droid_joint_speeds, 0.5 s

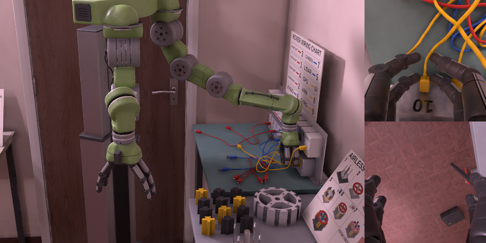R joints 63 4 82 31 109 160 42, 297 -618 265, 0 0 -100, 100 7 0, 126, tips 18 -74 147, 18 74 147, -18 74 147, -18 -74 147. L joints -3 30 29 29 34 -100 -31, 650 154 50, 7 -6 -100, -43 90 -9, 12, tips 18 13 147, 18 -14 146, -18 -15 147, -18 15 147. Torso joints 807. Base. Camera 847 -1629 918, -33 87 -37, 93 36 1

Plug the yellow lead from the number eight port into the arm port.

[0.00, 0.00, 0.00, 0.00, 0.00, 0.00, 0.00, 0.00, 0.000, 0.000, 0.000, 0.000, 0.000, 0.000, 0.000, 0.000, 0.000, 0.000, 0.000, 0.000, 0.00, 0.00, 0.00, 0.00, 0.00, 0.00, 0.00, 1.00, 0.000, -0.018, -0.001, 0.000, 0.016, 0.001, 0.000, -0.005, -0.001, 0.000, 0.006, -0.001, 0.000, 0.000, 0.000, 0.000]
